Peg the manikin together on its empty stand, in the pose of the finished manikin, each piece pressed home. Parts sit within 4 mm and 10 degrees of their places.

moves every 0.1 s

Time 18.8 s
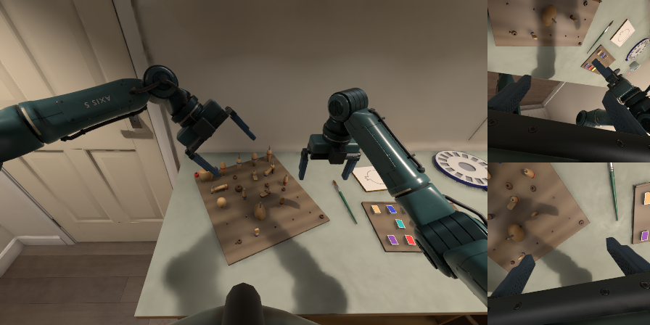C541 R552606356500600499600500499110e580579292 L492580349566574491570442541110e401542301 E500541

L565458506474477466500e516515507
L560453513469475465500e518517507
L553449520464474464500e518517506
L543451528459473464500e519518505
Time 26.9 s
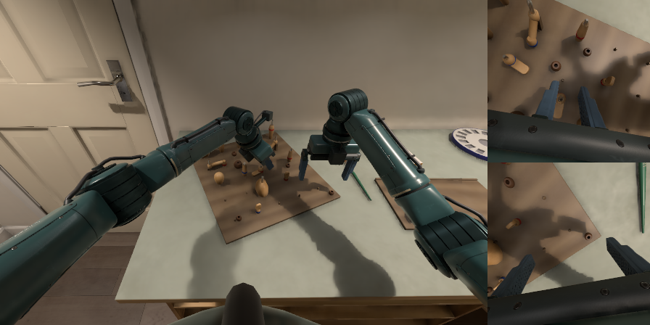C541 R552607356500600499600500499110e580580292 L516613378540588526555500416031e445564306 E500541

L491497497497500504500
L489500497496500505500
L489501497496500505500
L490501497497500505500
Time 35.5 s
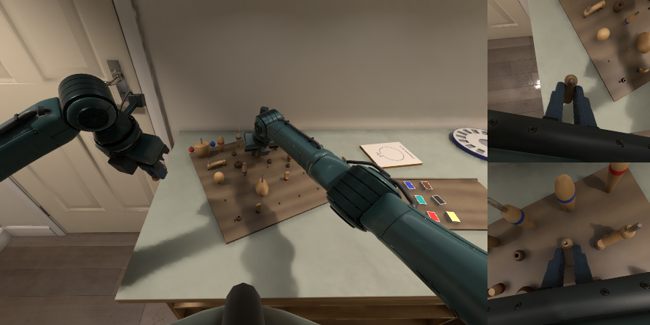C541 R508619402490586550598500519015e544566305 L450583338511594532595500467015e382557283 E500541

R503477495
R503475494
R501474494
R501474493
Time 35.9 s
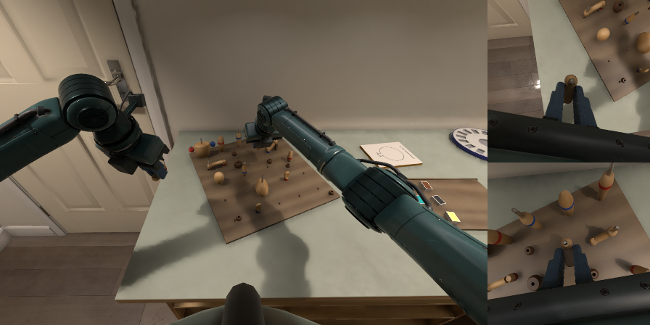C541 R509609399490586550598500519015e550567305 L450583338511594532595500467015e382557283 E500541

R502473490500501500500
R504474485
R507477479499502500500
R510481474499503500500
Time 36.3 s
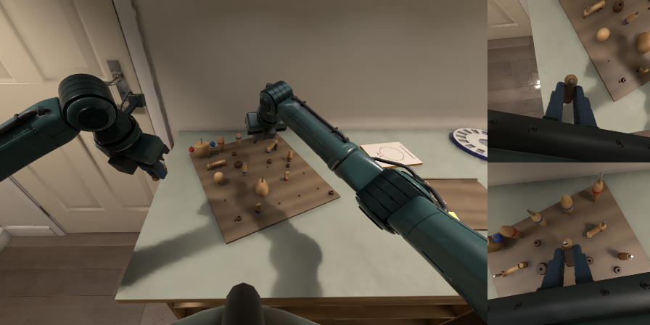C541 R510598393491586550598500518015e557568304 L450583338511594532595500467015e382557283 E500541

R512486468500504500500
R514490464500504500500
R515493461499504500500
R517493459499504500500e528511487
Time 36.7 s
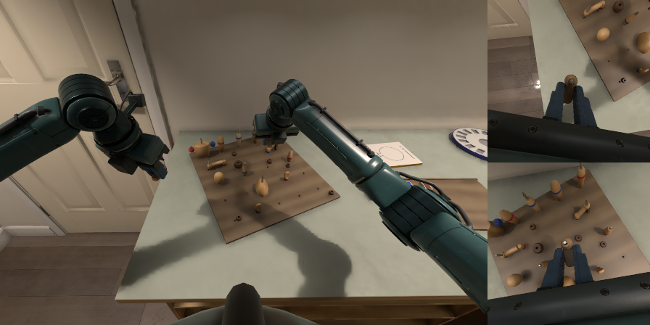C541 R516592378493586551599500512015e568574300 L450583338511594532595500467015e382557283 E500541

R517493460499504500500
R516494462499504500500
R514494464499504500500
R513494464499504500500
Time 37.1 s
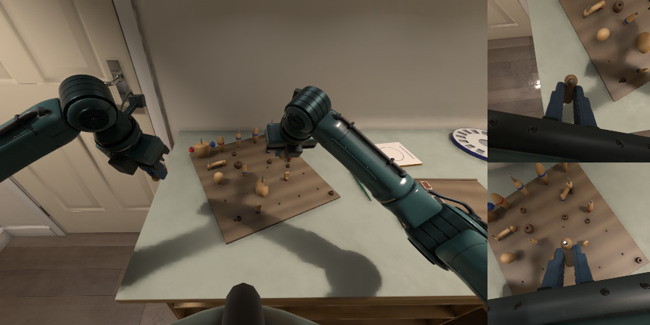C541 R523589362496586551600500507015e578578294 L450584338511594532595500467015e382557283 E500541

R513493464499504500500
R514494465499504500500
R514494468499504500500e521496493
R513494471499504500500e526486496
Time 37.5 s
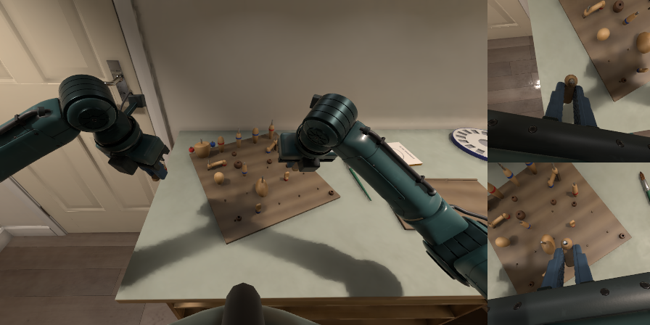C541 R528586348499586551600501501015e585579290 L450584338511594532595500467015e382557283 E500541

R511495473499503500500e524484496
R509495474499503500500e520486496
R509496474499503500500e518487496
R509496475500503500500e518486496
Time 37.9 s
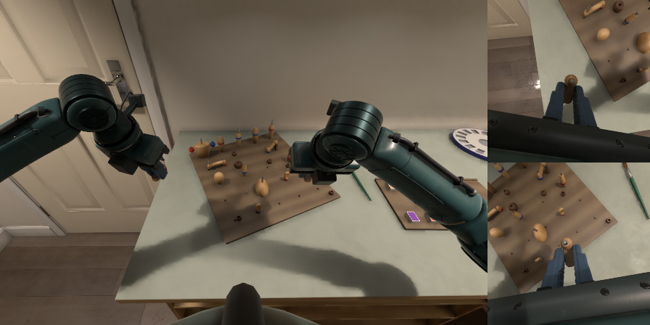C541 R533584336501586551600501496015e594573288 L450584338511594532595500467015e382557283 E500541

R509496478500502500500e517486496
R508497481499502500500e514486497
R504498488e508491498
hold
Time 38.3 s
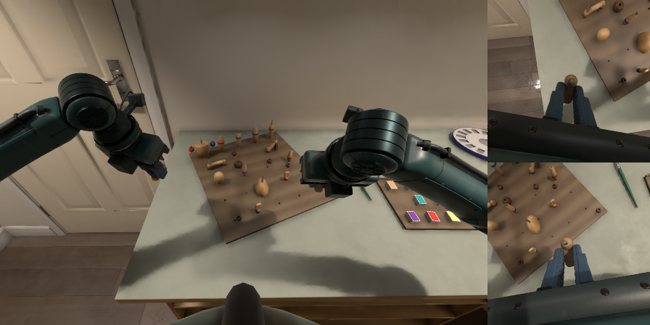C541 R536582328503586550600501493015e600568287 L450583338511594532595500467015e382557283 E500541

hold
R500501500
hold
hold
hold
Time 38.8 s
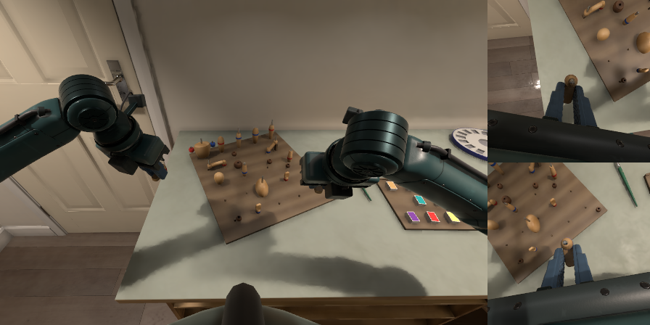C541 R535583328503586550600501493015e600568287 L450584338511594532595500467015e382557283 E500541

B500498500
B500496500
B500495500
B500494500
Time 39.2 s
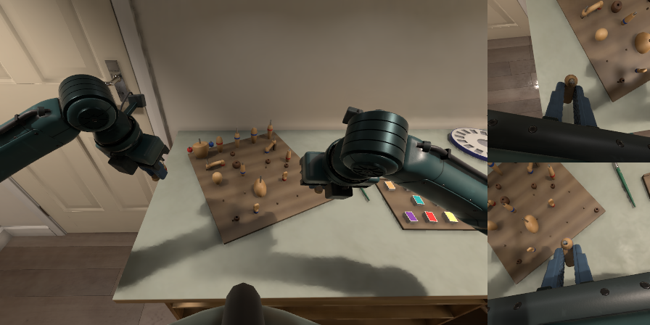C541 R535583328503586550600501493015e599568287 L450584338511594532595500467015e381557283 E500541

B499492500
B499490500
B500488499
B500486499
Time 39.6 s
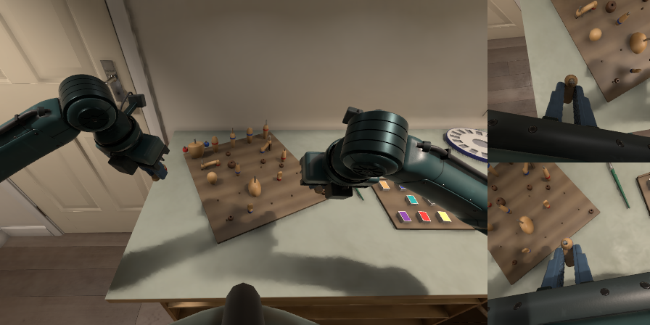C541 R536583328503586550600501493015e599568287 L450584338511594532595500467015e381557283 E500541

B500485499
B500484500
B500482500
B499480500
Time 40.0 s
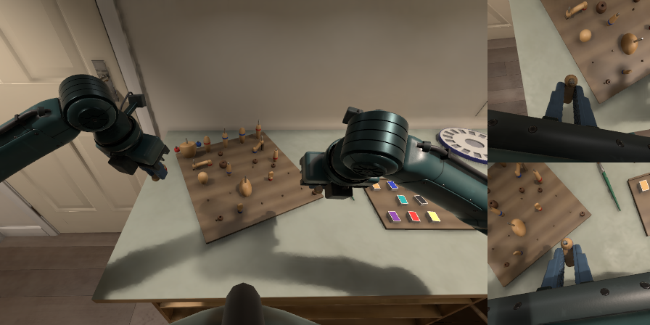C541 R536583328503586550600501493015e599568287 L450584338511594532595500467015e381557283 E500541

B499479499
B499477499
L500500500 B500476499
B500475499
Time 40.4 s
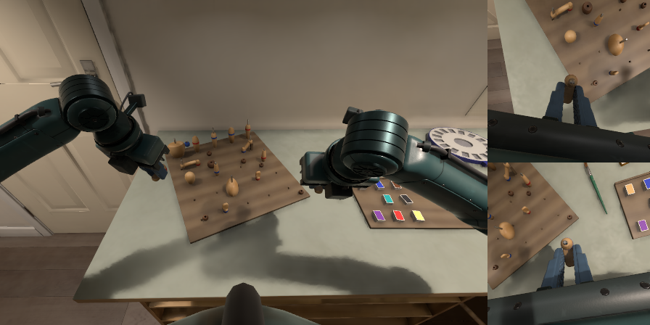C541 R535583328503586550600501493015e598568287 L450584338511594532595500467015e380557283 E500541

B500473499
B499472500
B499470500
B499469499
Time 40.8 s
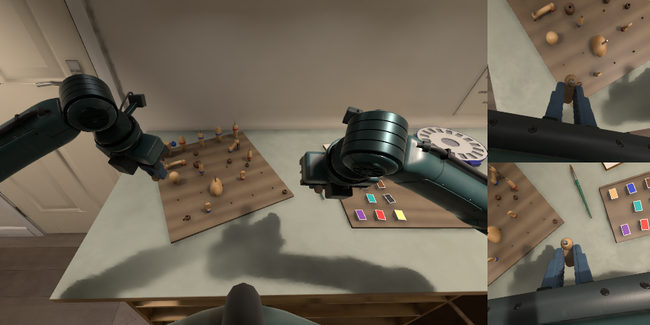C541 R536583328503586550600501493015e598568287 L450584338511594532595500467015e380557283 E500541

B499468499
B499467499
B499466499
B500465499
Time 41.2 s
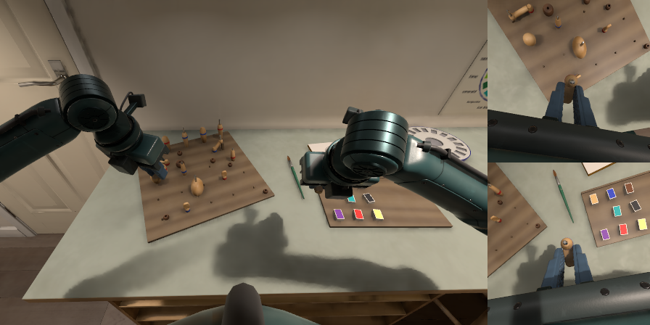C541 R536583328503586550600501493015e598568287 L450584338511594532595500467015e380557283 E500541

B500465499
B499464499
B499462499
B499461499
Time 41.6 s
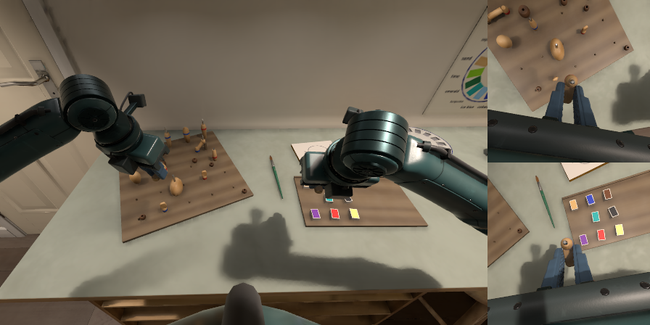C541 R536583328503586550600501493015e598568287 L450584338511594532595500467015e380557283 E500541

B499461499
B499460498
B499459498
B499459499
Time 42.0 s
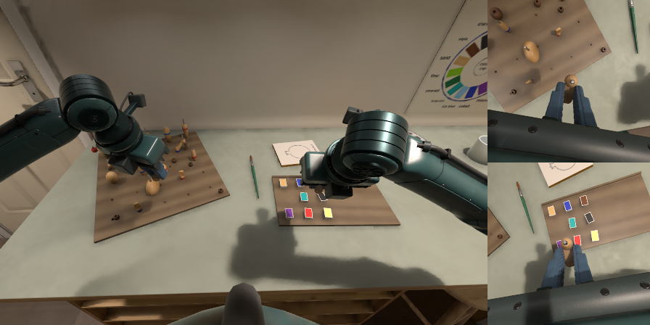C541 R535583328503586550600501493015e598568287 L450584338511594532595500467015e379557283 E500541

B499459499
B499459499
B499458499
B499458499
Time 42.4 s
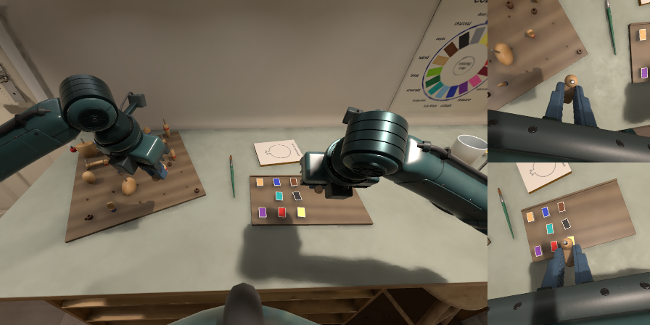C541 R536583328503586550600501493015e598568287 L450584338511594532595500467015e379557283 E500541

B499457499
B499457499
B499457499
B499458498
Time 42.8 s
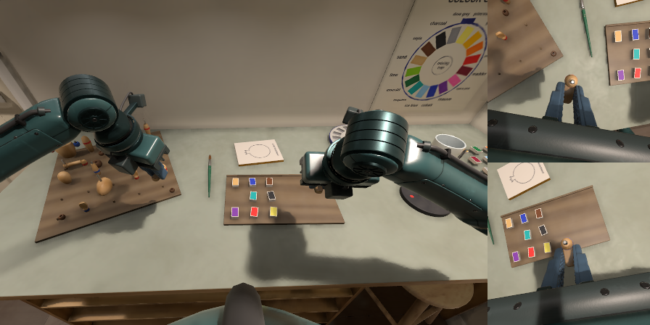C541 R535583328503586550600501493015e597568287 L450584338511594532595500467015e379557283 E500541

B499458498
B499458499
B499458499
B499458499
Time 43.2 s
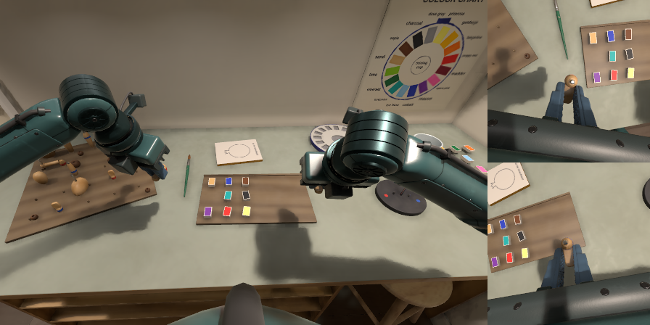C541 R535583328503586550600501493015e598568287 L450584338511594532595500467015e379557283 E500541

B500459499
B500459499
B499459499
B499460499
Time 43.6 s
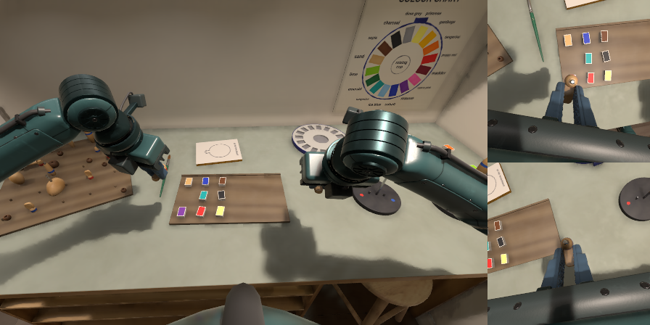C541 R536583328503586550600501493015e598568287 L450584338511594532595500467015e379557283 E500541

B499461499
B499462499
B499462499
B499463499
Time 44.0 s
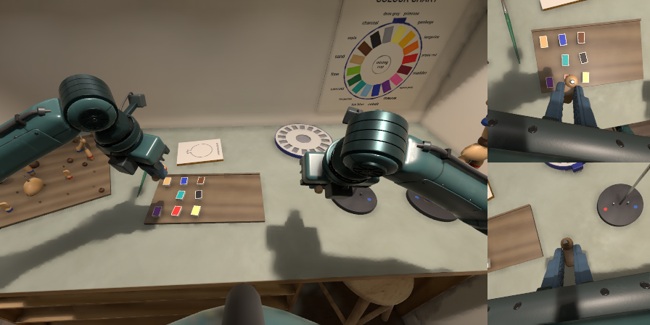C541 R536583328503586550600501493015e598568287 L450584338511594532595500467015e380557283 E500541

B499464498
B499465499
B499466499
B499467499
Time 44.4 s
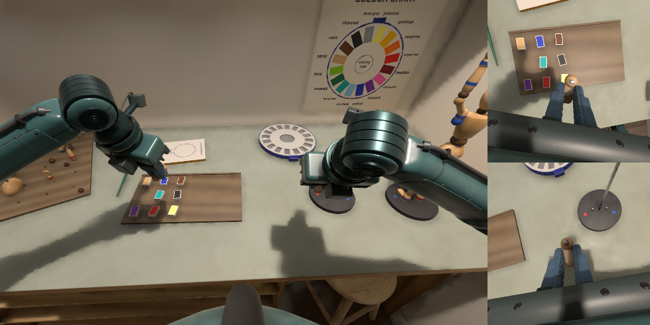C541 R535583328503586550600501493015e598568287 L450584338511594532595500467015e380557283 E500541

B500468499
B500470499
B499471499
B499472499
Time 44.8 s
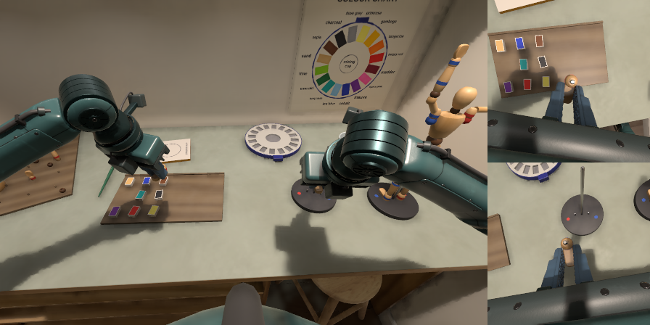C541 R536583328503586550600501493015e598568287 L450584338511594532595500467015e380557283 E500541

B499473499
B500474499
B500476500
B500478500
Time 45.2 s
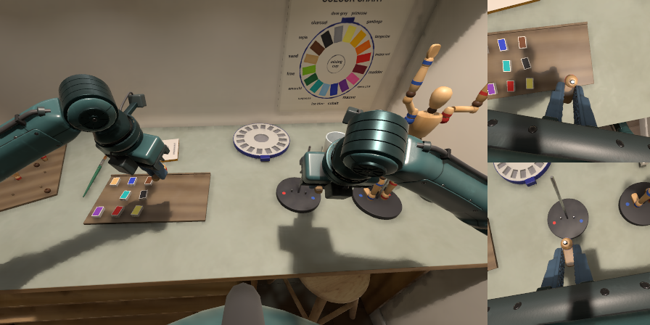C541 R535583328503586550600501493015e599568287 L450584338511594532595500467015e380557283 E500541

B499479499
B499480499
B500482500
B500484500
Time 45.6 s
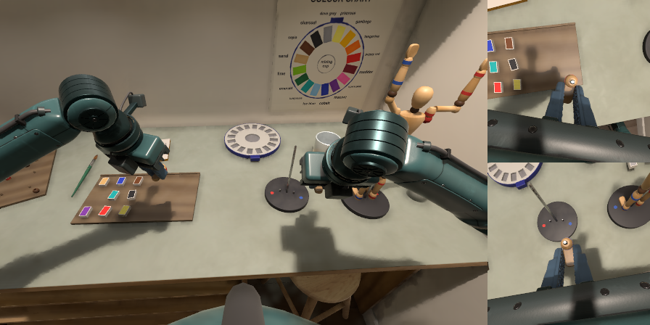C541 R535583328503586550600501493015e599568287 L450584338511594532595500467015e381557283 E500541

B500485499
B499486499
B500488500
B500490500
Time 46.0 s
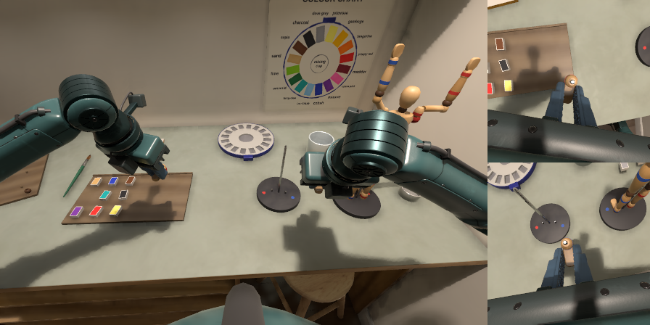C541 R535583328503586550600501493015e599568287 L450584338511594532595500467015e381557283 E500541

B500492500
B500494500
B500495500
hold
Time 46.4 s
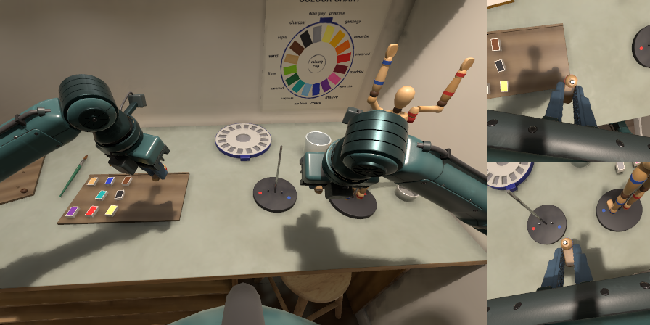C541 R536583328503586550600501493015e600568287 L450584338511594532595500467015e382557283 E500541

B500498500
hold
hold
hold
hold
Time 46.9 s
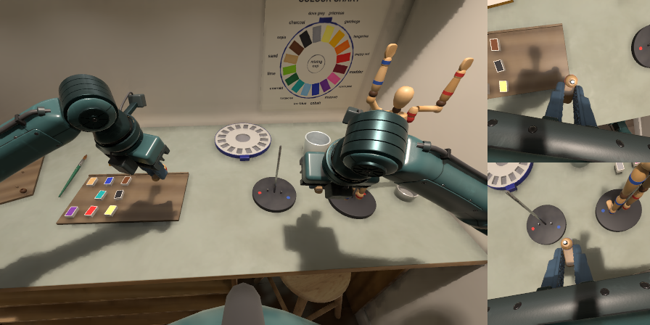C541 R536583328503586550600501493015e600568287 L450584338511594532595500467015e382557283 E500541

R497504504500501500500e500496503 L506503502500502500500
R494509509500502500500e499492505 L512507504500503500500
R492513511500502500500e498491506 L515509505500504500500
R492514510500502500500e497493506 L515509505500505500500
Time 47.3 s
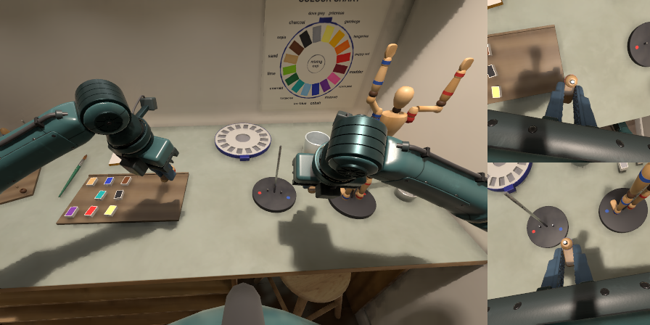C541 R533586331504587550600500491015e599566288 L454586339512594532593500464015e384558285 E500541

R492516510500503500500e494499505 L516510505500506500500
R491517511500503500500e491504505 L518510506500506500500
R489519512501503500500 L521511506500506500500
R488519513501504500500 L522513506500507500500
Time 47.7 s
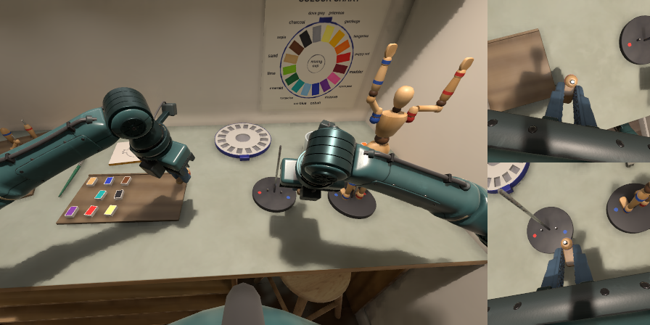C541 R529594337507586550599500486015e596566291 L463591341515594530589500455015e389561289 E500541

R487520514500504500500 L523514506500507500500
R487521515500504500500 L523515506500507499500
R488521515501504500500 L523515507501507499500
R490520514501503500500 L522513508501507500500
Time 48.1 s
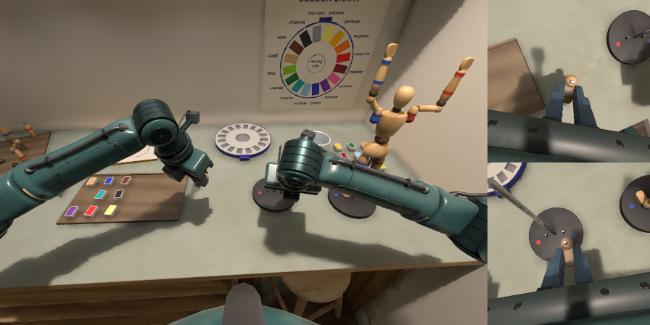C541 R524603343510586550598500480015e589571293 L472597344519594529584500446015e396564293 E500541

R493520514500502500500 L521512509500507500500
R495520514500502500500 L521510509500506500500
R498518513 L519510507500505500500
R500516512 L517509506500505500500
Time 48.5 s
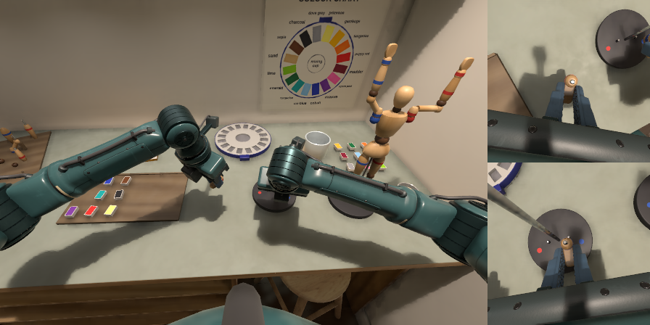C541 R522610348512586550597500478015e585574294 L480601347520594527580500440015e403566297 E500541

R502515511 L515508505500505500500
R502513509 L513507504501504500500
R502507505 L507505502
L502502501500501500500
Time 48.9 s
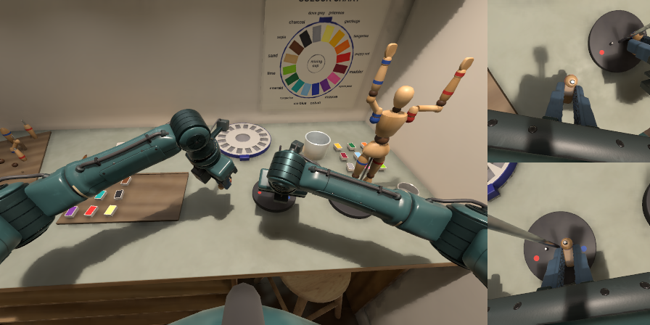C541 R523615352511586550597500478015e584575293 L485604349522594526576501435015e407567298 E500541

R500500500 L500500500
hold
hold
R501501501
R502502501
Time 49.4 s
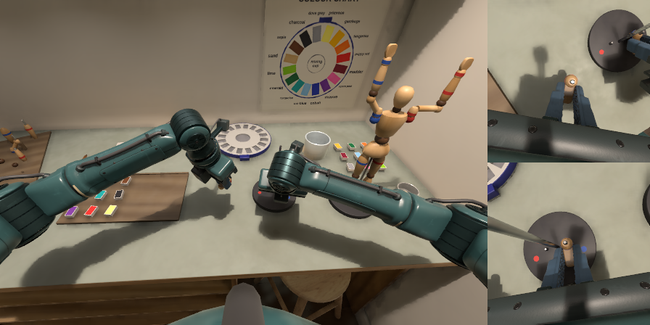C541 R523615352511586550597500478015e585575293 L485604349522594526576500435015e407567298 E500541

R502503501
R500504500
hold
hold
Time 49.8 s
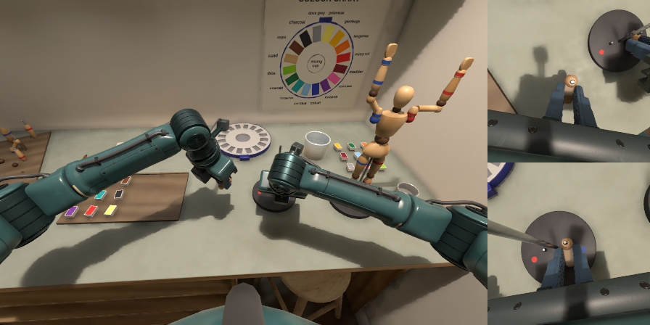C541 R523617352511586550597500478015e585576293 L485604349522594526576500435015e407567298 E500541

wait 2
R501500500
R501501500e502497501
R501502500
R500503500
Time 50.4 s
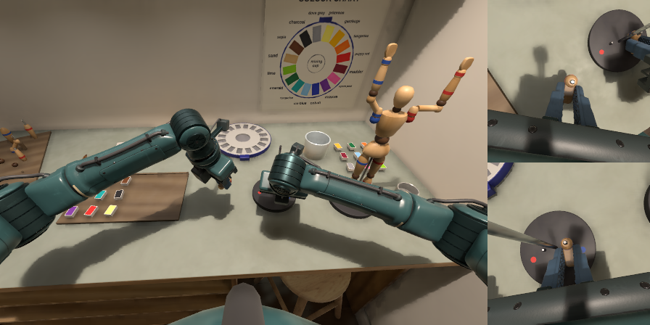C541 R524617352511586550598500478015e585575293 L485604349522594526576500435015e407567298 E500541

R500503500
R500503500
R501503500
R501503500
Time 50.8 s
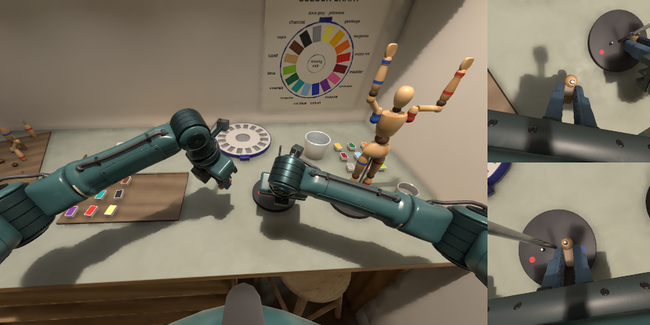C541 R524618352511586550598500478015e585575292 L485604349522594526576500435015e407567298 E500541

R501502500
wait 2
R501501500
hold
R501502501
R501502501
R501503501
hold
